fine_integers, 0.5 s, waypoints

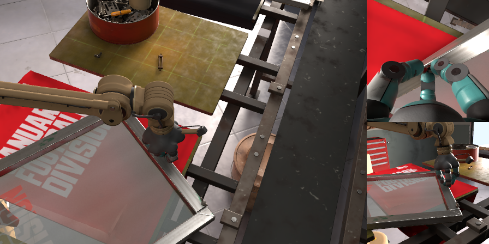R 778 -322 52, 10 -5 -99, -79 -61 -5, 11, tips 0 -18 118, 14 8 120, -12 7 119. Camera 543 -850 1001, 27 52 -81, 92 -39 6
77818,-32215,5241,28104,-13916,1689,1099,0,-1798,11789,1396,806,11992,-1176,679,11947

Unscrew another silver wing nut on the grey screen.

77861,-32186,5283,30711,3001,1474,424,-100,-1605,11675,1482,825,12070,-936,398,11722
